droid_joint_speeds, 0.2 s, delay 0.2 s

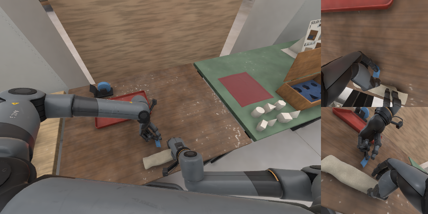R joints 25 52 -93 130 -15 -71 86, 312 -36 41, -1 0 -100, 94 33 -1, 38, tips 17 20 124, 26 75 125, 6 74 125, -13 41 66. L joints 54 54 -86 112 89 -64 135, 373 50 40, -45 -72 -53, 1 -59 80, 10, tips 17 -28 124, 25 -65 126, 6 -44 75, -13 -40 66. Torso joints 758. Base. Head 6 54. Camera 122 7 683, 58 6 -81, 10 -100 0

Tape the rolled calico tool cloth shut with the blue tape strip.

[-0.03, -0.02, -0.02, -0.05, -0.05, 0.03, 0.02, 0.23, 0.000, -0.021, 0.000, 0.001, 0.021, 0.000, 0.000, 0.017, 0.000, 0.000, 0.000, 0.000, 0.00, 0.00, 0.00, 0.00, 0.00, 0.00, 0.00, 0.89, 0.000, 0.000, 0.000, 0.000, 0.000, 0.000, 0.000, 0.000, 0.000, 0.000, 0.000, 0.000, 0.000, 0.000, 0.000, 0.00, 0.00, 0.00]
